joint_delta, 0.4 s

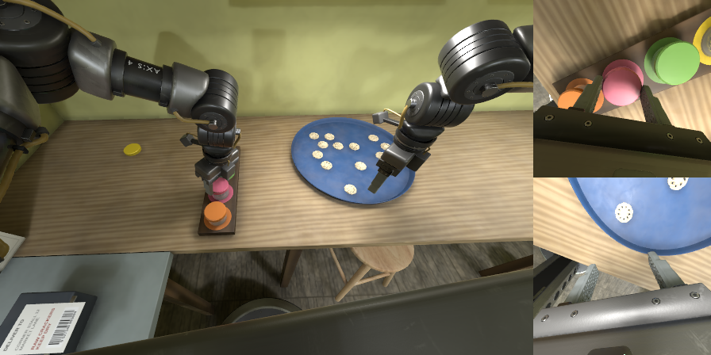R joints 126 55 -121 133 -76 14 -48, 395 -354 137, 0 0 -100, 54 -84 0, 78. L joints 110 0 -119 100 -70 12 53, 496 75 70, 7 18 -98, 72 -69 -7, 59. Torso joints 654. Base. Head -9 52. Camera 125 -12 543, 61 -9 -78, -15 -99 0

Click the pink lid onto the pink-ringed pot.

R499499500498500500499500 L491524505536521446523495 B500500500
